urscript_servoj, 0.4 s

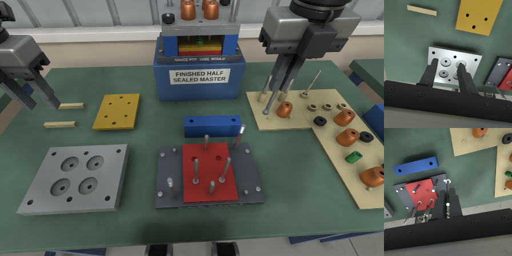R joints 122 44 -107 113 -67 87 61, 387 -164 207, 1 -1 -100, 5 -100 1, 7. L joints 124 69 -114 117 -76 92 46, 370 300 173, 0 0 -100, 0 -100 0, 39. Torso joints 380. Base. Head 0 52. Camera 115 0 418, 62 0 -79, 0 -100 0
servoj([2.1373, 0.7665, -1.8744, 1.9645, -1.1709, 1.5207, 1.0718]) # right
rq_move(239) # right
servoj([2.1677, 1.2069, -1.9934, 2.0482, -1.3230, 1.6029, 0.8018]) # left
rq_move(164) # left
set_torso([0.380])
set_base([0.000, 0.000, 0.0000])
set_head([0.0011, 0.9067])

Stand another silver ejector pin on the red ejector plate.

servoj([2.1188, 0.5170, -1.8361, 2.0834, -1.1436, 1.3681, 1.4052]) # right
rq_move(255) # right
servoj([2.1678, 1.2053, -1.9930, 2.0485, -1.3224, 1.6028, 0.8034]) # left
set_head([0.0000, 0.9059])
